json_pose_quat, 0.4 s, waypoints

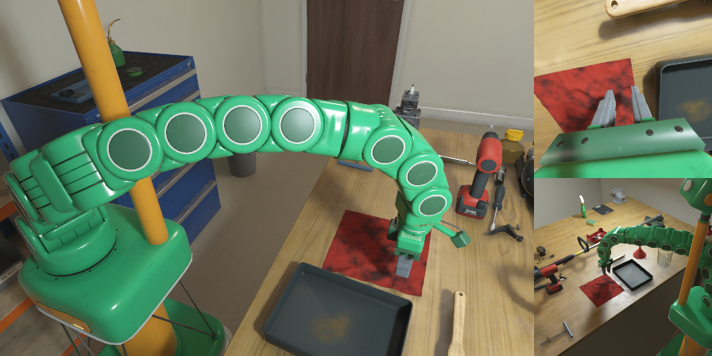R -210 704 825, 0 0 -100, 100 -3 0, 29. Camera 376 672 1460, -73 -36 -58, -41 91 -6
{"arm": {"position": [-0.210, 0.704, 0.825], "rotation": [0.000, -0.719, -0.695, 0.001], "gripper": 0.029}}

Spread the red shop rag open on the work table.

{"arm": {"position": [-0.202, 0.700, 0.775], "rotation": [0.000, -0.707, -0.708, 0.002], "gripper": 0.026}}
